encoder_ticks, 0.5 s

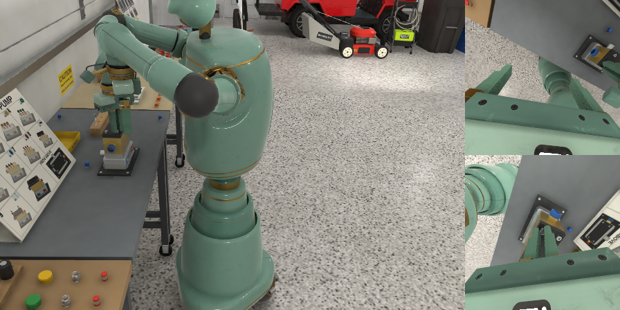R joints 120 0 -103 97 -96 90 -52, 384 73 1010, 0 0 -100, 88 47 0, 9. L joints 141 65 -104 128 -103 122 -156, 350 271 1122, 0 0 -100, 5 -100 0, 110. Torso joints 295. Base. Camera 331 1276 1567, -24 -84 -49, -97 25 4
3416,2042,880,3152,955,3068,1459,9,3651,2786,868,3505,873,3435,276,110,295,0,0,2048

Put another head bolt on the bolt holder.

3422,2043,877,3152,963,3065,1265,7,3650,2786,868,3505,873,3434,277,110,295,0,0,2048
